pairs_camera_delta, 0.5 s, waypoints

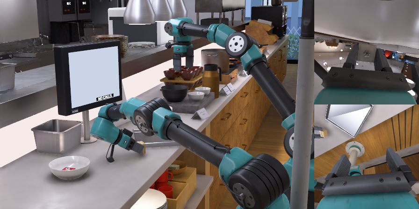R 125 -181 2131, 2 97 23, 58 -19 79, 94. L -86 186 1956, 78 43 46, -41 -20 89, 44. Camera 666, -2 -97 -23

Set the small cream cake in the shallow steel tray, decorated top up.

R: position x=+0 y=+0 z=+0 | L: position x=+12 y=-64 z=+1 rotation rx=+8.4 ry=+2.8 rz=+9.9 grip=-4
